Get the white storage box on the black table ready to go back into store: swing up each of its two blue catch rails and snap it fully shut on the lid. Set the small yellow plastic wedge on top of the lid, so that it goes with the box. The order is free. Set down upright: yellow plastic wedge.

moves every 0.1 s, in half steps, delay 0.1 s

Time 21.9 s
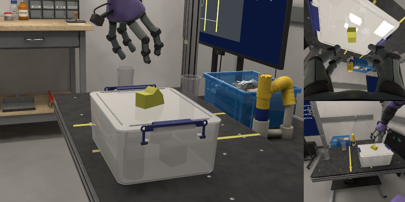C517 R496544482531591526429504570067t518458646i518542646m482542646r482458646e401457448

R500498498
hold
hold
hold
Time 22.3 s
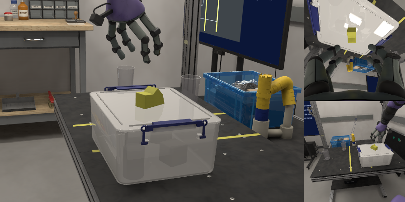C517 R496544482531591526429504570067t518458646i518542646m482542646r482458646e401457448

R502498498
hold
hold
hold
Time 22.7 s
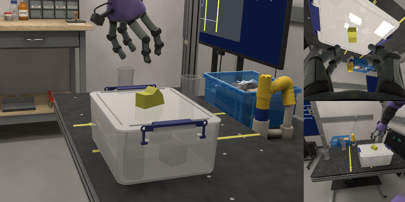C517 R496544482531591526429504571067t518458646i518542646m482542646r482458646e401457448

R500500502
hold
hold
hold
hold
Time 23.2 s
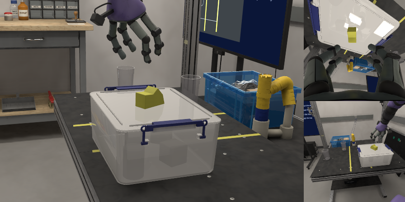C517 R496544482531591526429504570067t518458646i518542646m482542646r482458646e401457448

hold
hold
hold
hold
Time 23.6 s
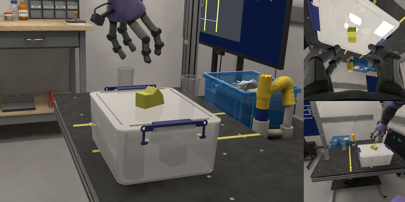C517 R496544482531591526429504570067t518458646i518542646m482542646r482458646e401457448

hold
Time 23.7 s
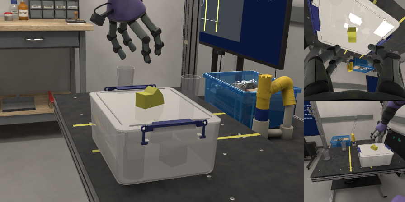C517 R496544482531591526429504570067t518458646i518542646m482542646r482458646e401457448

hold
hold
hold
hold
hold
hold
hold
hold
hold
hold
hold
hold
hold
hold
R498498498
hold
hold
hold
hold
hold
R500500502
hold
hold
R501500496
hold
hold
hold
hold
hold
hold
hold
hold
hold
hold
hold
hold
hold
R500500502
R500500500
R500498498
hold
hold
R500500500
hold
hold
hold
hold
hold
hold
hold
hold
hold
hold
hold
hold
hold
hold
hold
hold
hold
R498498498
hold
R499500504
hold
R500500502
hold
hold
hold
hold
hold
hold
hold
hold
hold
hold
hold
hold
hold
hold
hold
hold
hold
hold
hold
hold
hold
hold
hold
R499498496
hold
hold
hold
hold
R502500498
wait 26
R498498500
hold
hold
hold
hold
hold
R500500502
hold
hold
R501500496
done
